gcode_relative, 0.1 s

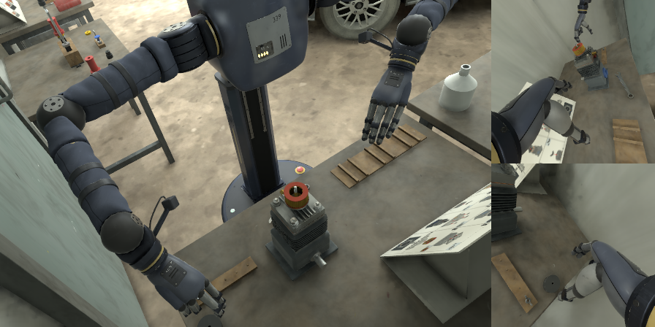R 530 -481 172, 0 0 -100, 90 43 0, 86, tips 15 -4 125, 24 97 126, 6 97 125, -10 41 66, -22 39 60. L 440 75 247, 3 -19 -98, -47 87 -18, 96, tips 15 14 122, 21 -109 123, 4 -109 124, -13 -109 121, -28 -107 100. Base. Camera 896 -456 894, -63 25 -74, 52 84 -16

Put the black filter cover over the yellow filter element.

T1 G91 G1 X0.1 Y-3.7 Z-16.7 A0.0 B0.0 C0.0 S86.3
